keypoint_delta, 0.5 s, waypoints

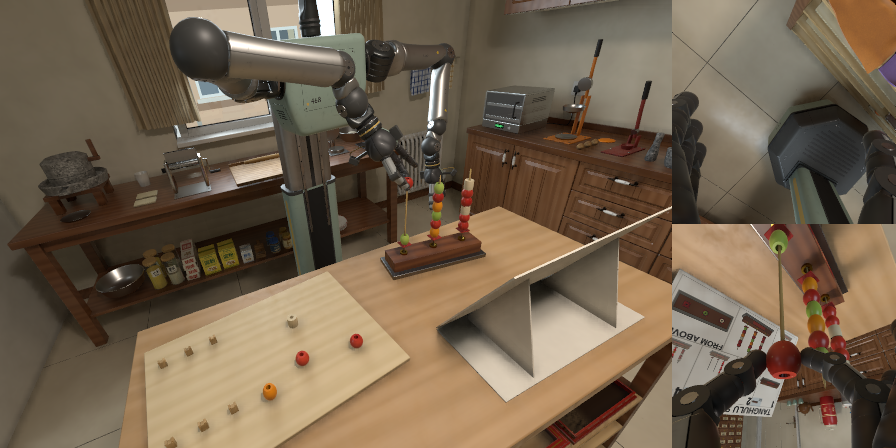R 149 315 737, 53 84 -14, 26 0 97, 25, tips 0 -22 145, 23 86 140, 0 20 146, -23 88 140. L 378 621 1216, 11 99 -13, -45 -7 -89, 126, tips 0 76 145, 23 -74 147, 0 -74 147, -23 -74 147. Base. Camera 1431, -5 50 87, 100 9 0

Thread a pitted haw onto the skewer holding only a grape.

R497598500504500514496499485t500505498i500500500m500492498r500504497 L500500500500500500500500500 B500500500
